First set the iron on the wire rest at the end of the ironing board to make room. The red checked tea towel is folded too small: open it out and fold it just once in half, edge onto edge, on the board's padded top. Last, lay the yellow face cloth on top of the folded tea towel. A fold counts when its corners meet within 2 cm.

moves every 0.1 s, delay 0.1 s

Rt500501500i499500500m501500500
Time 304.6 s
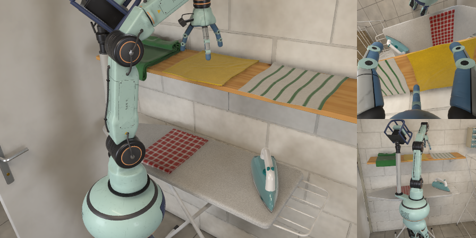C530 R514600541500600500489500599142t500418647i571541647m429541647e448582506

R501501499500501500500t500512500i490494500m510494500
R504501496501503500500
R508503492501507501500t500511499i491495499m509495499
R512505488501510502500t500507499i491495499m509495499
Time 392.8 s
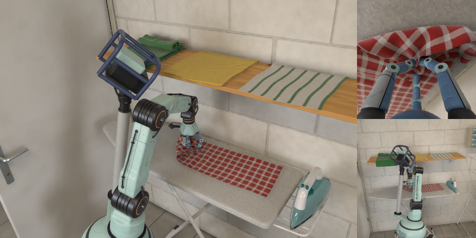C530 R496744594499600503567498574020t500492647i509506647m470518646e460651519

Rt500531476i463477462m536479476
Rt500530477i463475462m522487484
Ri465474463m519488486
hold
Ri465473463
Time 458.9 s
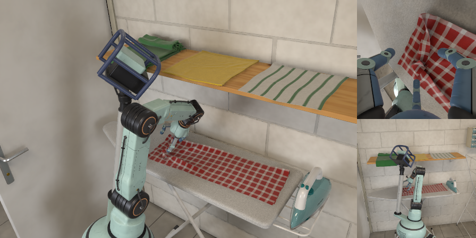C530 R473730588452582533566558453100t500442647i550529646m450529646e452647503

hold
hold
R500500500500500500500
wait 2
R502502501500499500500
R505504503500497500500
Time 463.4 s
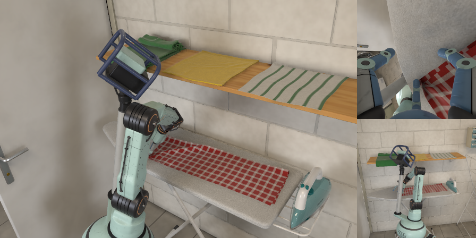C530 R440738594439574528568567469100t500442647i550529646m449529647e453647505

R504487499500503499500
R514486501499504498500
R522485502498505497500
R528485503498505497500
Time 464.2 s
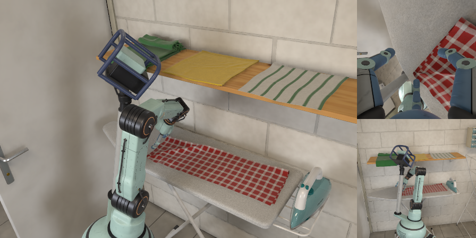C530 R454726594448579532568561459100t500442647i550529646m450529647e451647501

R511496501499502499500
R505498501
hold
R500500500
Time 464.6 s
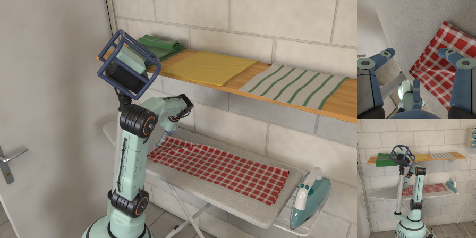C530 R460724595451581532567559456100t500442647i550529646m450529647e451647502

hold
hold
R499503502
R499506505501500501500
R498510508
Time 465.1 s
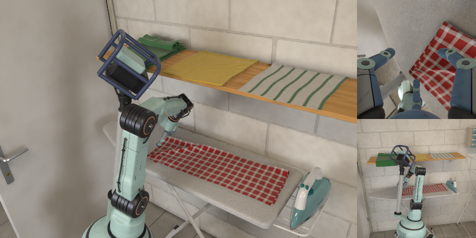C530 R460724595451581532568559456100t500442647i550529646m450529647e451647502

R497514511501500502500
R496517514502500503500
R496519514502500503500
R497518512502500502500
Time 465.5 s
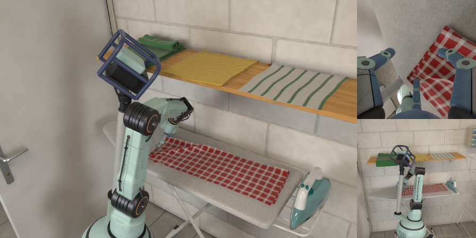C530 R458730600448579534566562457100t500442647i550529646m450529647e454648507

R497517509
R498513504501500501500
R499510502
R500507501
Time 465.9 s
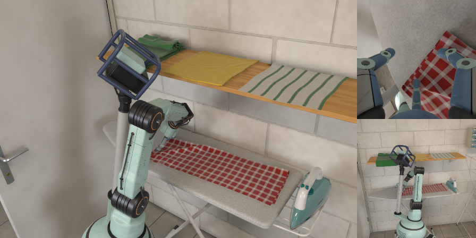C530 R457737604446577535564564458100t500442647i550529646m450529647e457649512

R500504501
R500502501
R501501502
R502500504
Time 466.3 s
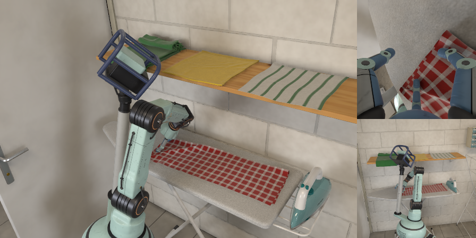C530 R457739604446576535564564458100t500442647i550529646m450529647e458650514

R503500505
R504500506m500500499
R504500506
R503500504
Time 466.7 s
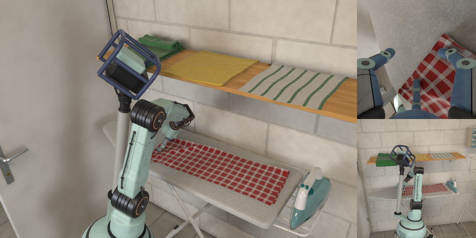C530 R458739606446577535564564458100t500442647i550529646m450529647e459650515

R502499503
R501498501
R500495500
R501491497
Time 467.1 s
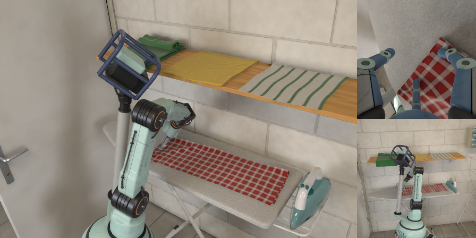C530 R459739608446577535564564458100t500442647i550529646m450529646e459651517

R502486494499500499500
R503482490499500498500
R504480486498500497500
R504481484498500497500
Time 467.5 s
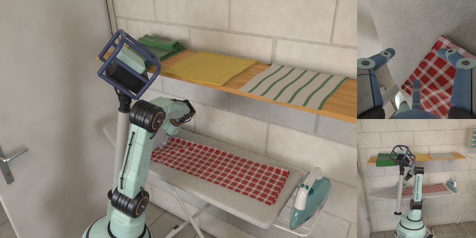C530 R460733605447578535565563458100t500442647i550529646m450529646e457649512

R504483485498500498500
R503488488498500498500
R502492492
hold
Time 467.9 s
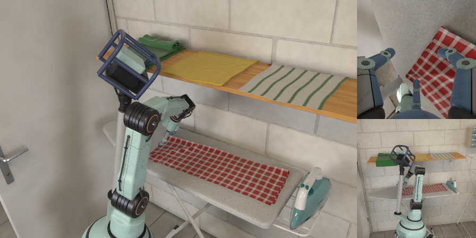C530 R462726598450581533567559456100t500442647i550529646m450529646e454648506

hold
hold
R498501500t500489500i510506500m490506500
R496502500t500476500i520512500m480512500
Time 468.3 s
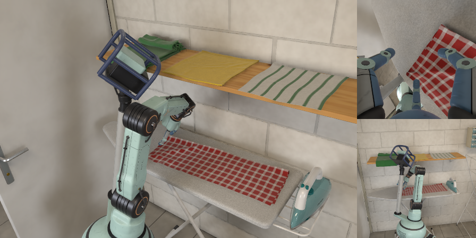C530 R462725598451581532568559456100t500442647i550529646m450529646e453647505

R494504501501501501500t500480500i519511500m481511500
R492506501m488507500
R489507501501500502500t500495499
R487507502501500502500t500497499
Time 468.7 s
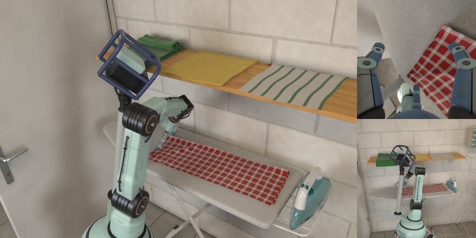C530 R459727598450580533567560456142t500420647i570540646m430540646e453647505

R487508502501501502500t500499500
R487508502501501502500
R489507502502501502500
R491506501
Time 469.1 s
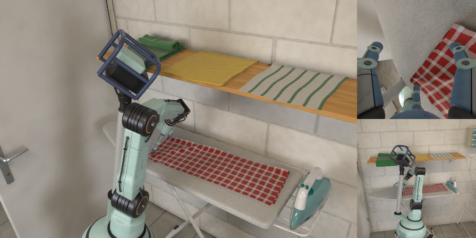C530 R454730599448578535565562456142t500418646i571541646m429541647e453647505

R493504500501500501500
R495502501
hold
R499501500
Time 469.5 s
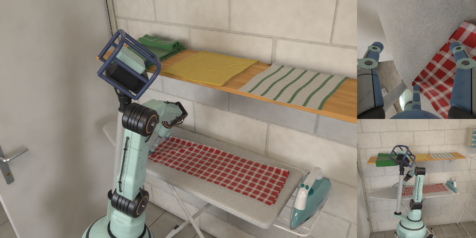C530 R450732600447577536564564457142t500418647i571541646m429541647e453647504

R500502500
R500503500
R499505500
R499508500
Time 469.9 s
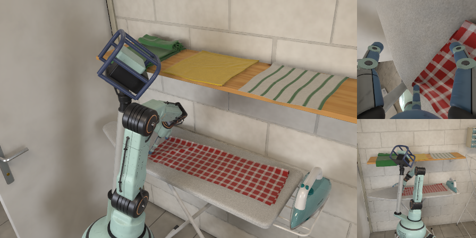C530 R450733600447577536563564457142t500418647i571541646m429541647e453647505

R499509501
R499508501
R499506500
R500504500
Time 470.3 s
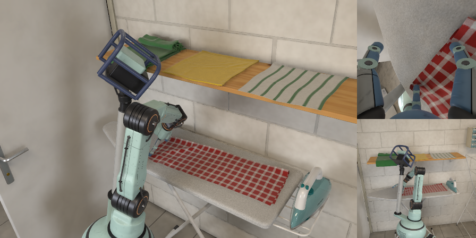C530 R450737600447577536563564457142t500418647i571541646m429541647e454648506

R500502501
R501500502
R502500503
R503500505
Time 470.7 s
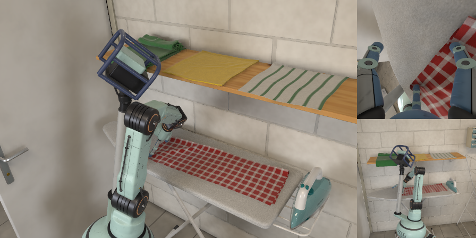C530 R450737600447577536563564457142t500418647i571541646m429541647e454648507

R504500506
R504500507
R504500506
R503500505
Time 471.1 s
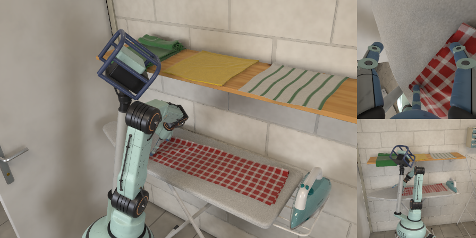C530 R451738603447577536563564457142t500418647i571541646m429541647e455648509

R502500504
R501500502
R501498501
R501495500
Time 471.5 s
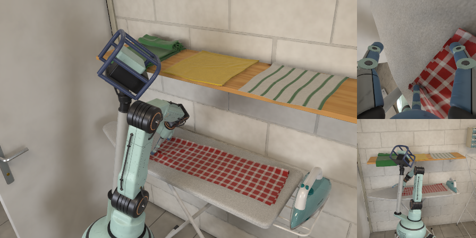C530 R452738604447577536563564457142t500418647i571541646m429541647e456649511

R503490498
R507486496499501499500
R512482493498501497500
R516481491497501496500
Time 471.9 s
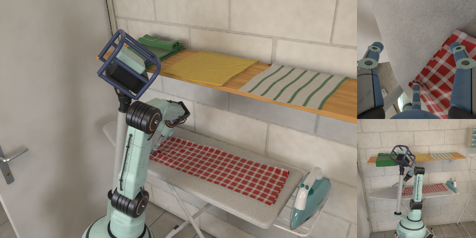C530 R454733604448577536564564456142t500418647i571541646m429541647e455648509

R518482490497502496500
R518484490497502496500
R514488493498501497500
R508493496499500498500
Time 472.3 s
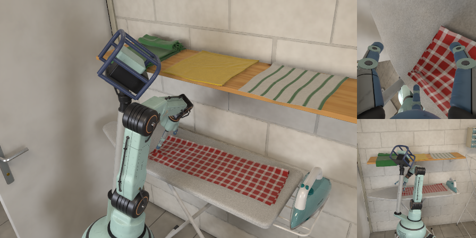C530 R462725599453582534566558452142t500418647i571541646m429541647e453647505

R504497498499500499500
hold
hold
hold
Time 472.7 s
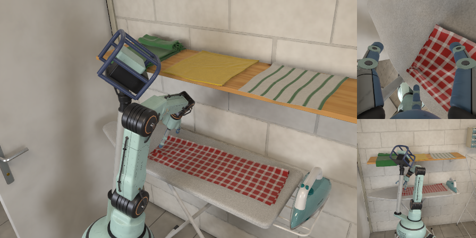C530 R464724598455583533567556451142t500418647i571541646m429541647e452647504

R505500496
R513500491499501499500
R523500484498501498500
R532500479498501497500
R540500474497502496500
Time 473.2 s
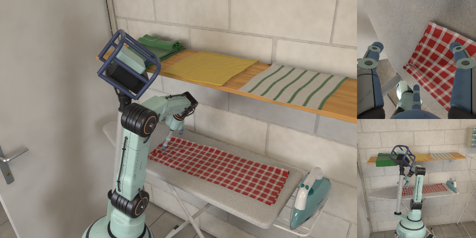C530 R470724594456584532567554450142t500418647i571541646m429541647e452647503

R543500470496502496500
R545501469496502495500
R546501470496502495500
R547501469496502496500
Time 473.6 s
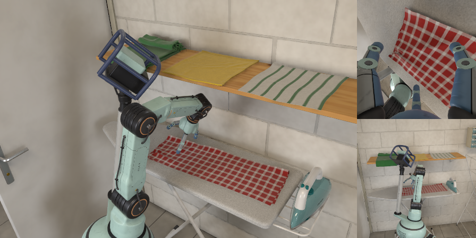C530 R488724581462587530569548446142t500418647i571541646m429541647e452647503

R547501468496502496500
R545502469497501495500
R545503468496501495500
R545503467496501496500
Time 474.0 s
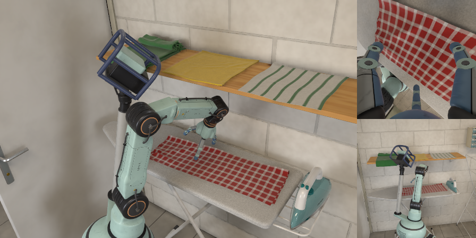C530 R509724567468591527570542442142t500418647i571541646m429541647e456648506

R545504468496501496500
R545505467496501496500
R545505468497501496500
R545505468497500496500
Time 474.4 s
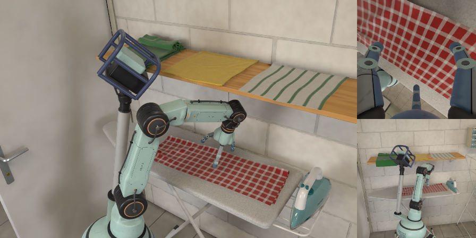C530 R528725551473594523570535439142t500418647i571541646m429541647e465651508

R545505467496500496500
R545505467496501495500
R545505468496501495500
R544506468497501496500
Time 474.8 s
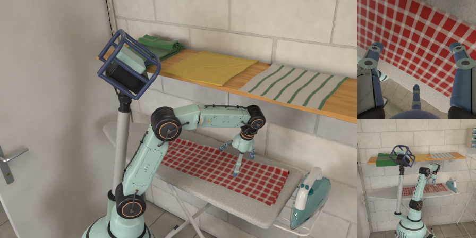C530 R548727537479596519572529436142t500418647i571541646m429541647e476657508

R543507469497501497500
R537507473497500497500
R532509477498500497500
R524510482
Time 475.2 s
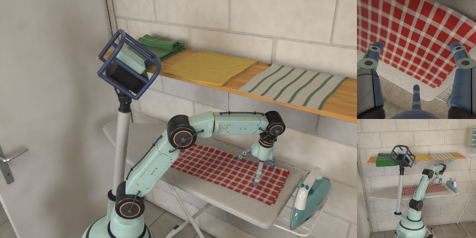C530 R566730523483597515572523435142t500418647i571541646m429541647e490666507

R518509487499500499500
R511507492
R506505496
R503502498
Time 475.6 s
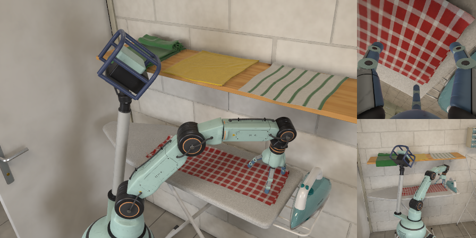C530 R574733516484598514572521434142t500418647i571541646m429541647e497672505

hold
hold
hold
R499502500500499500500
R498504500500498500500
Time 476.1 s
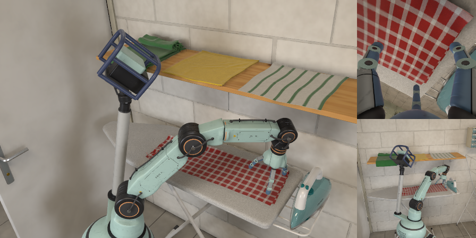C530 R575734516484598514573521434142t500418647i571541646m429541647e498673505

R497506501500496500500
R496508501500495500500
R496510501500495500500
R496510501500495500500
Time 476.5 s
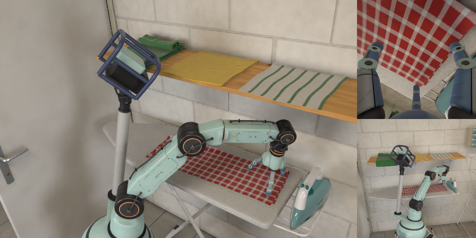C530 R573737516484598513576521438142t500418647i571541646m429541647e497672505

R498509500
R499507500
R500505500
R500503500
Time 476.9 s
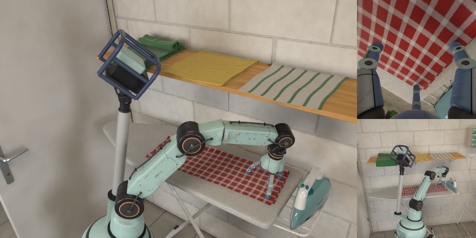C530 R572741516483598512579521442142t500418647i571541646m429541647e496672505

R501502500
R502500501
R503500502
R503500503
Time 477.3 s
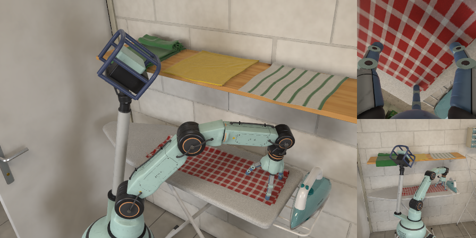C530 R573741516483598512579521442142t500418647i571541646m429541647e497672505

R504500503
R505500504
R505500504
R504500503
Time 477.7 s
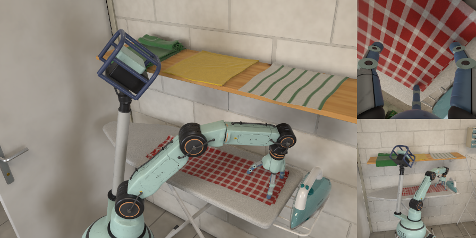C530 R575741518483598512579521442142t500418647i571541646m429541647e499674506

R503500501
R502500501
R501498501
R500494500
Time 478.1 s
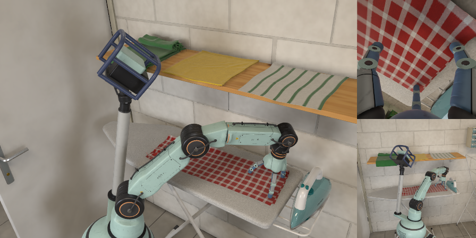C530 R576741518483598512579521442142t500418647i571541646m429541647e500675506

R498488501
R494483502
R491481503
R489481504
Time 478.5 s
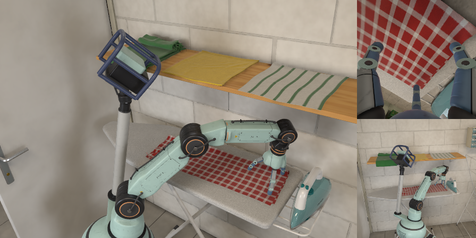C530 R575737519483598512579521442142t500418647i571541646m429541647e499674506

R491485504500499500500
R494490502
R497495501
hold
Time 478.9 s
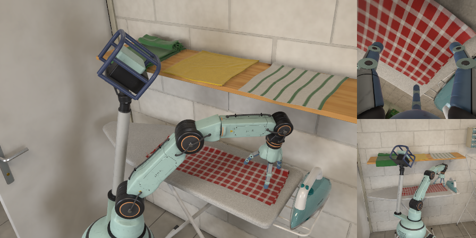C530 R571730520483598512579521442142t500418647i571541646m429541647e495670507

hold
R500500500
hold
R500502499
R501505498
